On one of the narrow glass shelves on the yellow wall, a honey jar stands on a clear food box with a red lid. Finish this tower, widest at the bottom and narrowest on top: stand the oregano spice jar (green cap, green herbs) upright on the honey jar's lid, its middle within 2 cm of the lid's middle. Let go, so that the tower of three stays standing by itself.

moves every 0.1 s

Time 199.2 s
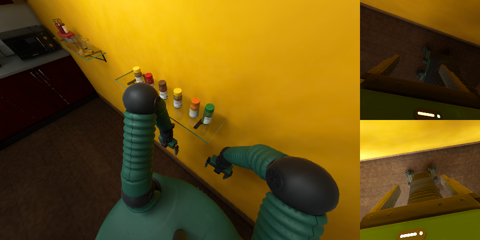C553 R555698298500600500582500443110e555562258 L482698335500600500582500443110e475556307 E535553

R500499499 L500498499
E510499
E534498
E567497
E599495
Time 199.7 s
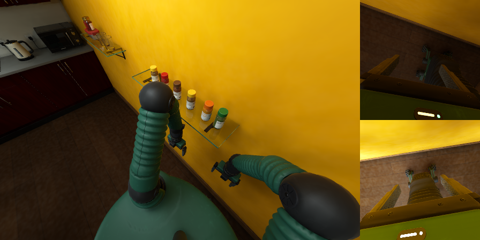C553 R566698287500600500571500429110e559562248 L501698336500600500570500429110e489557310 E545552

L500499498 E621494
R500498498 E628493
E620493
E596495
E561497
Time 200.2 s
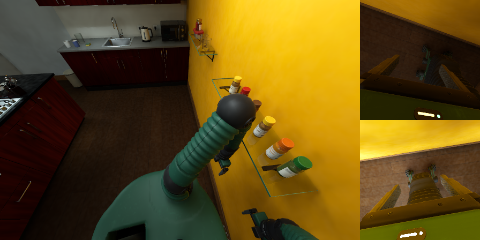C551 R587698236500600500515500401110e558563209 L564699315500600500515500401110e539557301 E581550

hold
hold
hold
R499499499
hold
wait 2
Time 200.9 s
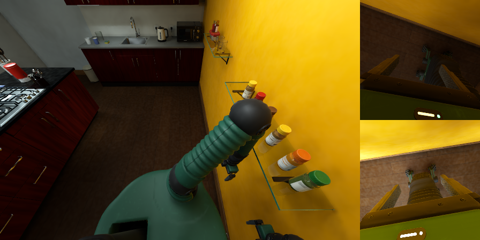C550 R588699231500600500509500400110e557563206 L569699310500600500508500400110e544557298 E585550

B496501499
B487502498
B477503497
B468505496
B459507495
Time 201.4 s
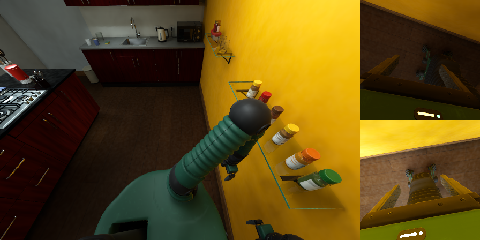C550 R587699231499600500509500400110e558563206 L568699311499600500508500400110e544557299 E585550

B450508494
B444509493
B440510492
B437510492
B435510492
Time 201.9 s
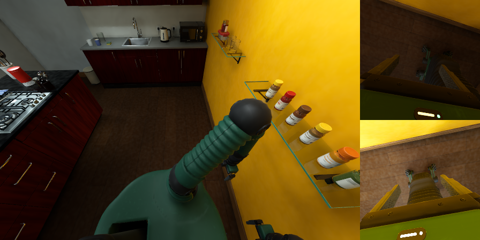C550 R587699231500600500509500400110e560563206 L569699311500600500508500400110e547557299 E585550

B436510492
B438510492
B442509492
B448508493
B455507494
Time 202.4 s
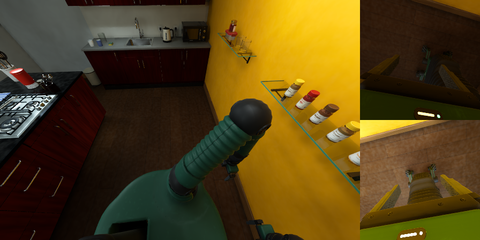C550 R588698231500600500509500400110e561563206 L570699310500600500508500400110e547557298 E585550

B463506495
B472504497
B482503498
hold
hold
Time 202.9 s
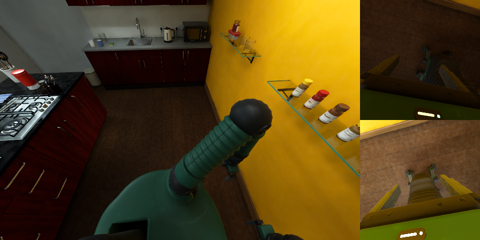C550 R589698230500600500508500400110e559563205 L570699310500600500508500400110e545557298 E585550

hold
hold
hold
hold
hold
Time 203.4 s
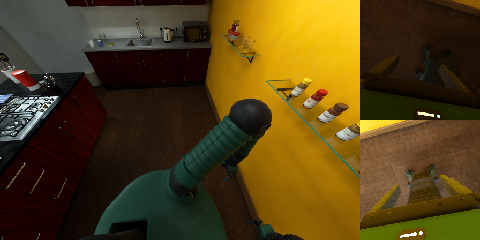C550 R588699231500600500509500400110e557563206 L569699310500600500508500400110e544557298 E585550

hold
hold
E495498
E476492
E447484
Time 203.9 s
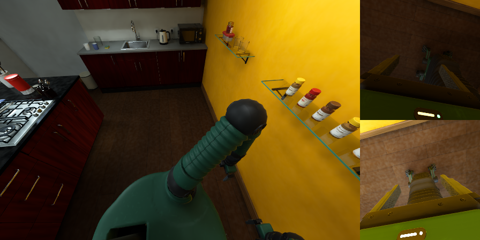C549 R587699235500600500514500401110e558563209 L564699314500600500514500401110e540558301 E582549

E414474
E386466
E365460
E354456
E354456
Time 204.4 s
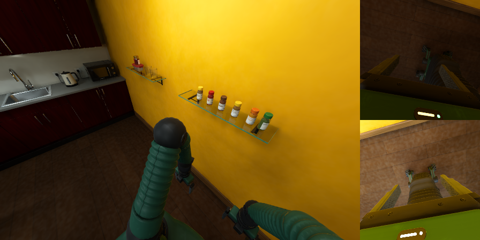C538 R565703286500600500573500431110e558568247 L498704333500600500572500431110e487562307 E543537

E364459
E385465
E414474
E448484
hold
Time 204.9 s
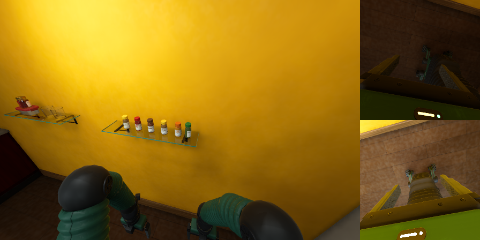C529 R526707309500600500597500477110e540571272 L445707317500600500597500477110e448566289 E513528

hold
hold
hold
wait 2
L504494505503500500500
L507489511506500499497
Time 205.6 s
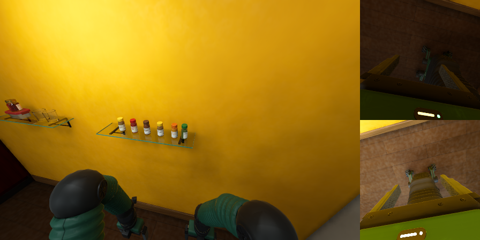C528 R525707310500600500598500479110e540571273 L444707316500600501598500479110e447565287 E512528

L509486515507500498500
L511485518508500498500
L513483521510500498500
L514480524511499498495
L515477525512499498500
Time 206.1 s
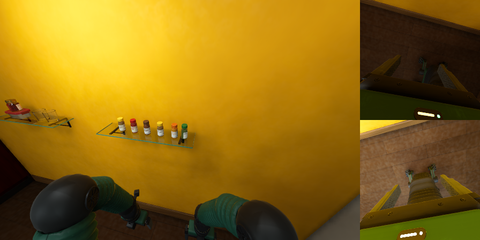C528 R525707310500600500598500479110e540571273 L449699327503598517598500479102e448561280 E512528

L517475526513500498497
L518472527514500497500
L518470528515500497497
L518468527516500497500
L520466527516500497496
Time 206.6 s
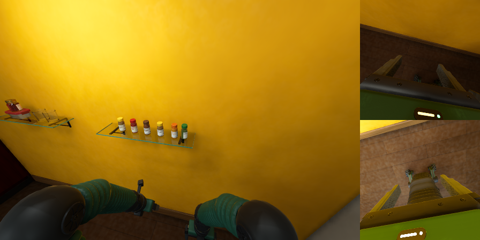C528 R525707310500600500598500479110e540571273 L458684343508590542598501480096e448557271 E512528

L521464526516499497500
L522462526517500497496
L523460525518500496500
L523459525518500496497
L523459524518500497500
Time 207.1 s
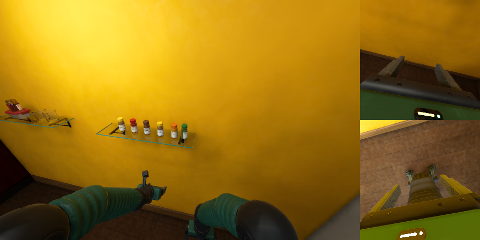C528 R525707310500600500598500479110e540571273 L469664357512573567598501481085e450554262 E512528

L523458524518500497496
L522458522518500496500
L522459520517500496497
L523458516517500497500
L524455514517499497497
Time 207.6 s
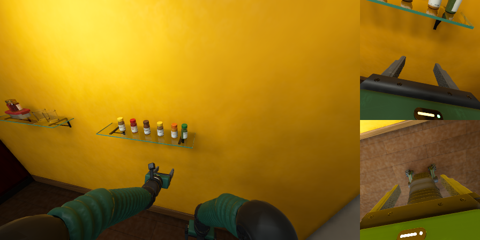C528 R525707310500600500598500479110e540571273 L481643369515548587598501482078e454553258 E512528

L523455513516499497500
L521456513515500497497
L519458511514500498500
L519460509514500498500
L520463506513500498500
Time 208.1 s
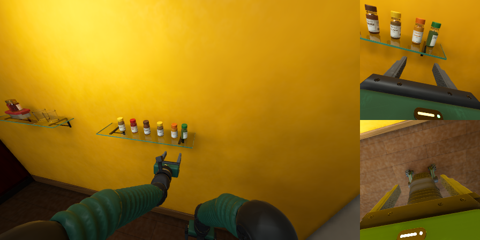C528 R525707310500600500598500479110e539571273 L492620376516522596599501483072e456553257 E512528

L520466505512500497496
L516470504511500498500
L513473503510500498500
L510476502508500499500
L509479500507500499500
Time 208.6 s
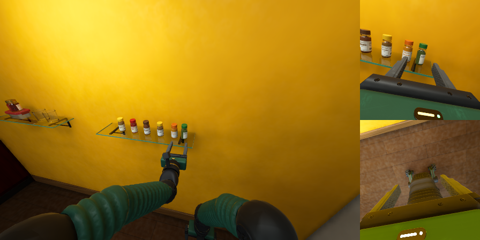C528 R525707310500600500598500479110e539571273 L500605379516504599599501484068e457553259 E512528

L506486499
hold
hold
hold
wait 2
L500498498
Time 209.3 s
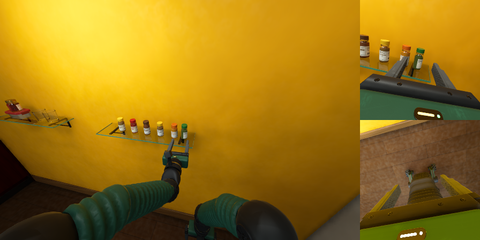C528 R525707310500600500598500479110e539571273 L501602379516500599599501484068e457553260 E512528

L500497497
hold
hold
hold
L502499506500500500497
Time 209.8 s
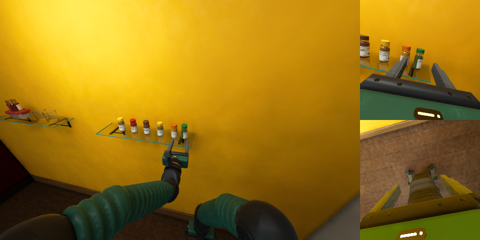C528 R525707310500600500598500479110e539571273 L501602379516500599599501484068e457553259 E512528

L504501515
L506504524
L507505529500500500495e493512537
L506505533e493514538
L505505535501501500497
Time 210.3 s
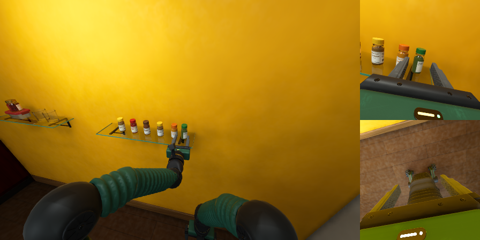C528 R525707310500600500598500479110e539571273 L504605394516501599599501484057e455558274 E512528

L506504533501501500500
L506503530
L506502524
L504501518
L503500509
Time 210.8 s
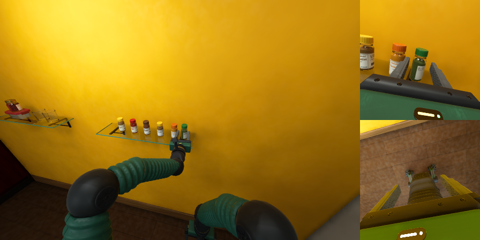C528 R525707310500600500598500479110e539571273 L507607408516500599599501484057e455566287 E512528

hold
hold
hold
hold
hold
L501500503
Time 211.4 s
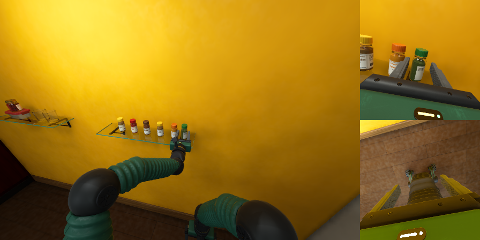C528 R525707310500600500598500479110e539571273 L507607408516500599599501484057e455566288 E512528

L502501507
L503501511
L504501513
L503501515
L503500516
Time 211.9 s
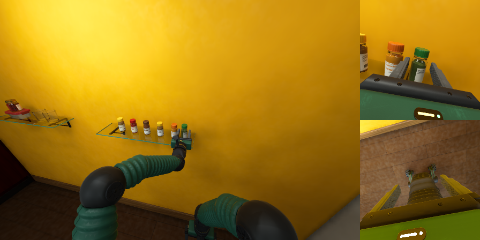C528 R525707310500600500598500479110e539571273 L508609415516500599599501484057e456570293 E512528

L503499516
L503500514
L503501511
L503500507
L502499503
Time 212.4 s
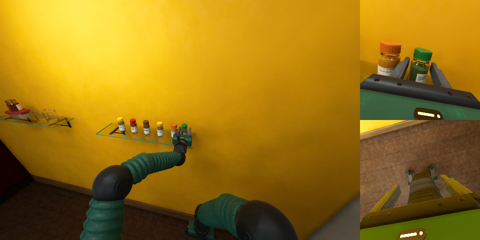C528 R525707310500600500598500479110e539571273 L510610423516500599599501484057e457575298 E512528

hold
hold
L501498498500500500493
hold
hold
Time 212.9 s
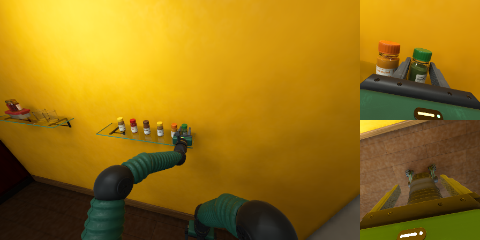C528 R525707310500600500598500479110e539571273 L510610423516500599599501484050e457575299 E512528

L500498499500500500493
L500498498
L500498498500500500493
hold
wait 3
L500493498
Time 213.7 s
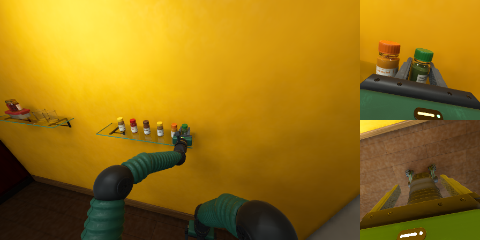C528 R525707310500600500598500479110e539571273 L510610423516500599599500484043e457575298 E512528

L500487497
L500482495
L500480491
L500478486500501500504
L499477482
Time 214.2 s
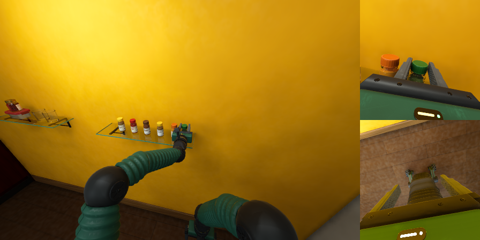C528 R525707309500600500598500479110e539571273 L509601419517500599599500483044e457570293 E512528

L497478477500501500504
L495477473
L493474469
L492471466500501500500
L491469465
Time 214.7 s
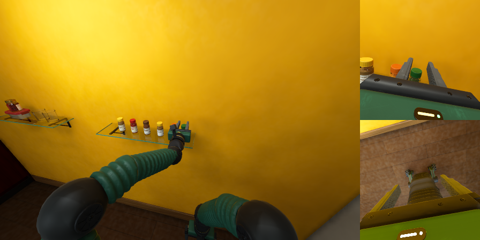C528 R525707310500600499598500479110e539571273 L506588404519500598598500481038e455559277 E512528

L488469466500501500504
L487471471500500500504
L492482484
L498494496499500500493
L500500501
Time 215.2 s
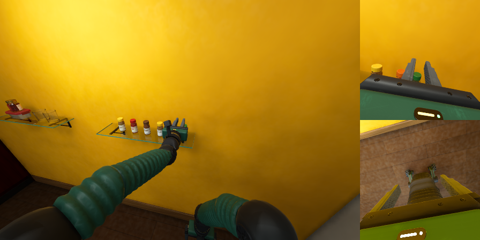C528 R525707310500600500598500479110e539571274 L502579396520500598598500480025e456554262 E512528

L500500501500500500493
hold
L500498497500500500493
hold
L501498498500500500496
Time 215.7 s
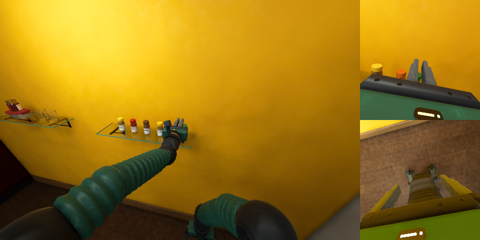C528 R525707310500600500598500479110e539571273 L502579396520500598598500480005e456554262 E512528

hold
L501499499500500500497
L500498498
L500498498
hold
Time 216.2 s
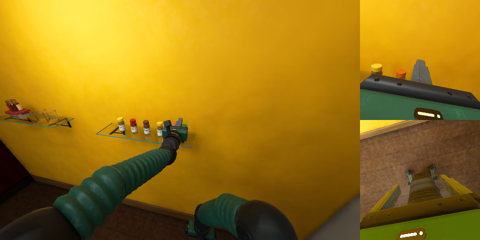C528 R525707310500600500598500479110e539571273 L502579396520501598598500480000e456554261 E512528

hold
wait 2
L502508499500500500540
L502519499500500500540
L503526501500499500540
L504529502501499500535
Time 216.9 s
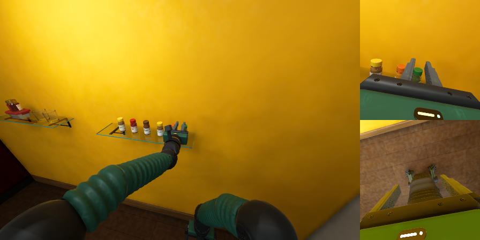C528 R525707310500600500598500479110e539571273 L502586396519501598598500481035e455555265 E512528

L504532503
L505532504
L506531506500499500500
L506527508
L505522510500499500500
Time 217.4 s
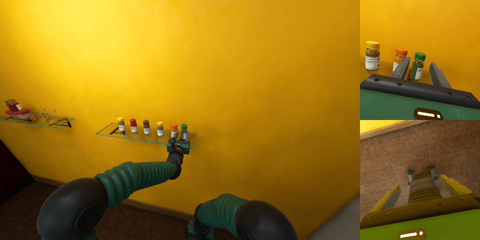C528 R525707310500600500598500479110e539571273 L505603400518500598598500482056e455560278 E512528

L504518511500499500500
L503513512
L504508511
L503505509
L501503507500499500500
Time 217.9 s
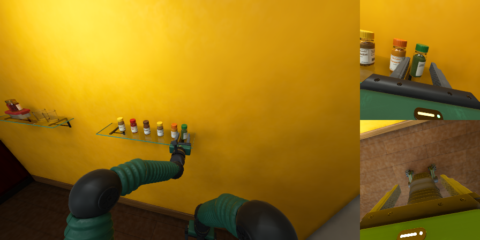C528 R525707310500600500598500479110e539571273 L507611406517500599599500483056e456566288 E512528

L500500504
L501499500
hold
hold
hold
hold
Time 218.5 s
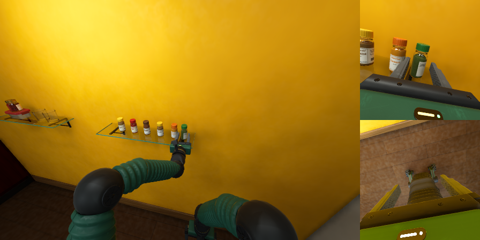C528 R525707310500600500598500479110e539571273 L507611408516500599599500484056e457567289 E512528

L502498503
L503499509
L504500515
L503500518
L503500519
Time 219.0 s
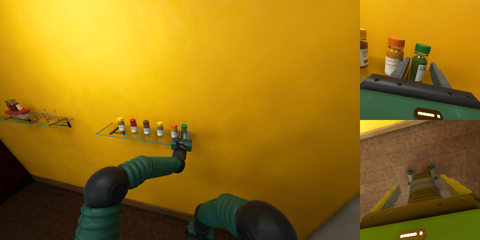C528 R525707310500600500598500479110e539571273 L508612415516500599599500484056e457570293 E512528

L503499518e500514515
L504499515
L502498511
L502498505
hold
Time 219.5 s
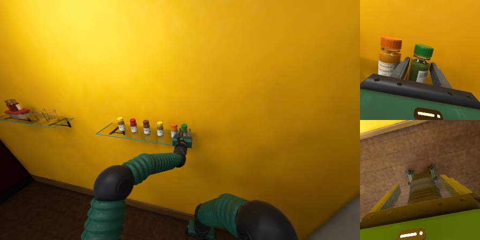C528 R525707310500600500598500479110e539571273 L510612422516500599599500484056e458575298 E512528

hold
L500497498501500500460
L500498498500500500460
L500499498500500500460
L501498498500500500460
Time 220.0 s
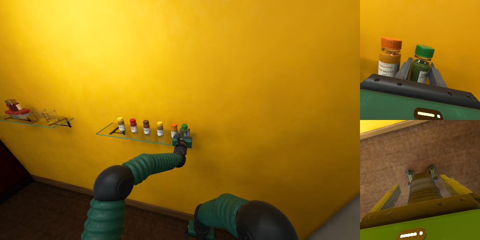C528 R525707310500600500598500479110e539571273 L509612422516500599599500484042e458575298 E512528

L501498499500500500490
L501498499500500500490
L500498498500500500490
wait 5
L500497499
L500495499
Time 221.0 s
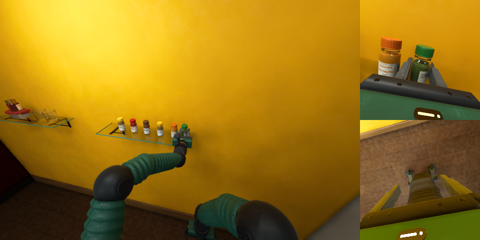C528 R525707310500600500598500479110e539571273 L509612422516500599599500484042e458575298 E512528

L500493498
L500493498
L501494498
L501495498
hold
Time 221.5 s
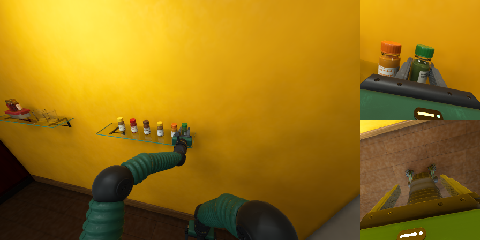C528 R525707310500600500598500479110e539571273 L509609422516500599599500484042e458574297 E512528

hold
hold
L501496498
L501493498
L501491497
L500489495
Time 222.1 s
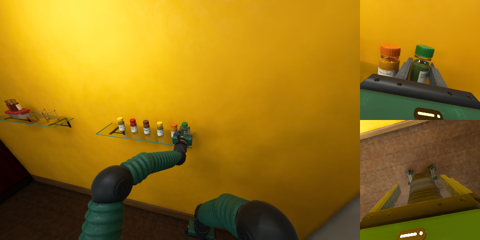C528 R525707309500600500598500479110e539571272 L510607421516500599599500484042e458573296 E512528

L500487493500501500500
L499485491
L499483489
L499482487
L497480483
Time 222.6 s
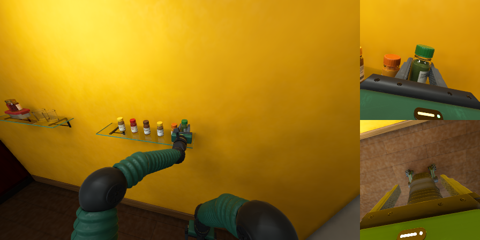C528 R525707309500600500598500479110e539571272 L509600417517500599599500483042e457568290 E512528

L496478480500501500500
L495477477
L494476475
L492477473
L491476472501501500500
